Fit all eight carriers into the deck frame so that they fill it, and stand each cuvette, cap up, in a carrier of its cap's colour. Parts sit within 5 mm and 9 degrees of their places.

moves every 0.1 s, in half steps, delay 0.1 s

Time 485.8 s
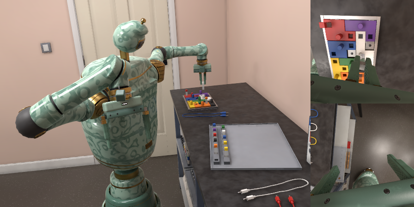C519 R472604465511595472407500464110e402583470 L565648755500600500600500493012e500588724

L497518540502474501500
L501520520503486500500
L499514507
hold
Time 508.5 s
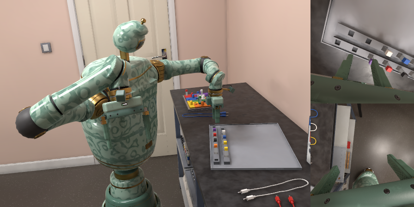C519 R472604465511595472407500464110e402583470 L561656607500600500494500400042e562602680

L488518468500522500500
L493516483500512500500
L497508495
hold
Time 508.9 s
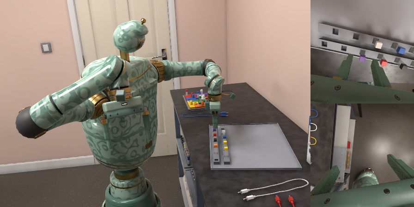C519 R472604465511595472407500464110e402583470 L560658603500600500486500401042e564604675

hold
hold
hold
L500508500
L499520502
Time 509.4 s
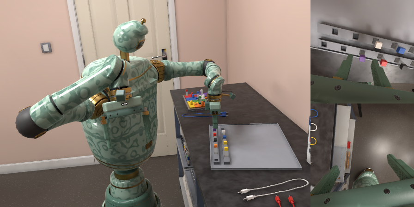C519 R472604465511595472407500464110e402583470 L560659603500600500486500401042e564604675

L499532502
L500538500
L500528500
L500514500498500499460
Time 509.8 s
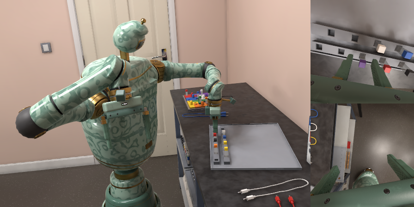C519 R472604465511595472407500464110e402583470 L560666603500600500486500401042e563608675

L497504500498500499460
L497500500500500500466
hold
L500496500
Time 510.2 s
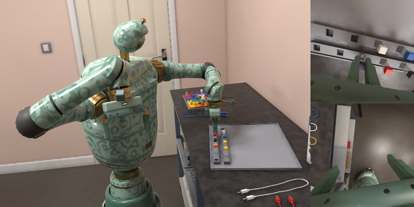C519 R472604465511595472407500464110e402583470 L560666603500600500486500401012e563608675

L502478501
L500458503
L501434508
L507420522
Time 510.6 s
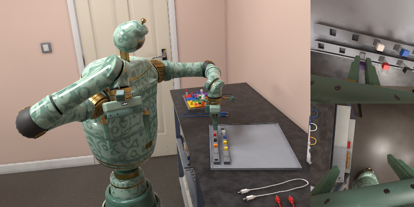C519 R472604465511595472407500464110e402583470 L561656604500600500486500401012e563604676

L520432557
L532454594
L538478618
L539494626500498500500
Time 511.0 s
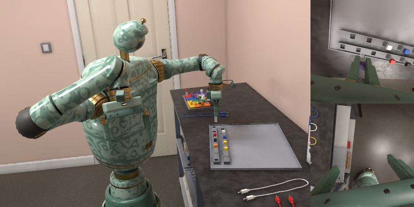C519 R472604465511595472407500464110e402583470 L567648624500600499486499401012e555598692

L537500625
L537500625503496500500
L533500627503496500500
L532500628
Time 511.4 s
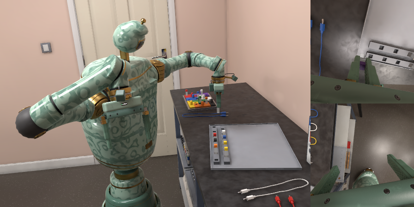C519 R472604465511595472407500464110e402583470 L573648647500600500488500401012e538595710

L528500630500496500500
L525500630
L521500629501496498500
L518500629501496498500e438496526
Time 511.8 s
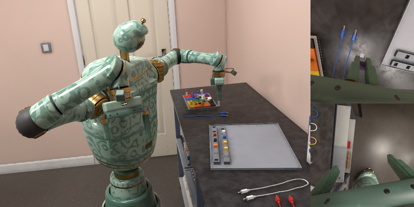C519 R472604465511595472407500464110e402583470 L578648674500600499490499400012e521592719

L511500631501494498500e442502521
L508500631501494498500e449502516
L502502632503494500500e458502511
L501500630503494500500e462506510
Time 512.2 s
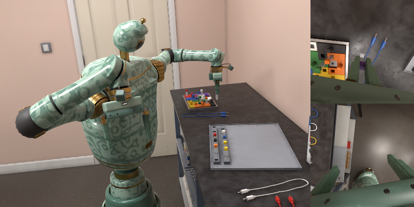C519 R472604465511595472407500464110e402583470 L579648702500600499494499400012e510592723

L497500632503494500500
L492500634501494498500
L488500633503494500500
L488500630504492498500e496512502
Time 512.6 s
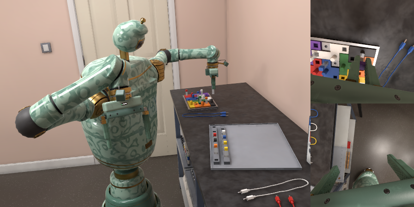C519 R472604465511595472407500464110e402583470 L577648729500600499498499400012e505593724

L488500624504494498500e506514500
L486500617503494500500e518512497
L486500604503494500500
L489504583503494500500
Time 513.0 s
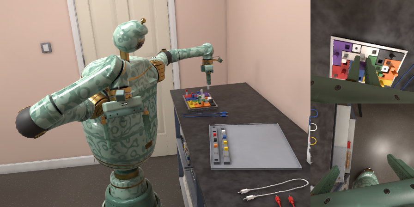C519 R472604465511595472407500464110e402583470 L573648753500600499503499400012e508595723

L493512557
L497516534503498500500
L501514514
L502508504
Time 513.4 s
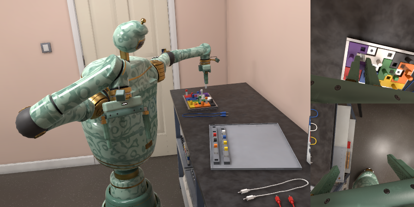C519 R472604465511595472407500464110e402583470 L572651762500600500505500400012e511596722

hold
hold
L502504494
L501514490
L501530493
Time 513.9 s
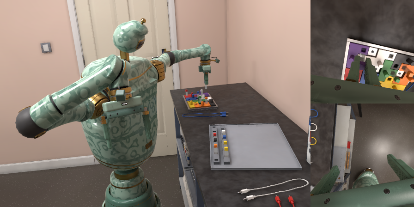C519 R472604465511595472407500464110e402583470 L572652761500600501505501400012e511596722

L500542497
L501548498
L500548500
L500536500
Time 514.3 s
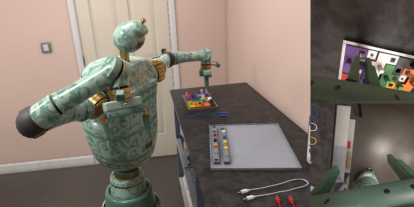C519 R472604465511595472407500464110e402583470 L573661760500600501505501400012e512598722

L500520500
hold
hold
L500500500
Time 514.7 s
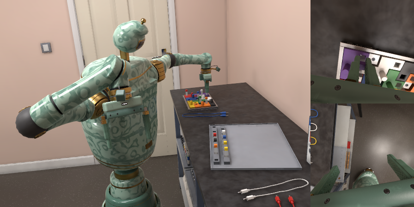C519 R472604465511595472407500464110e402583470 L573665760500600501505501400012e512599722

L500500500500498500500
hold
hold
L498500499500500500516
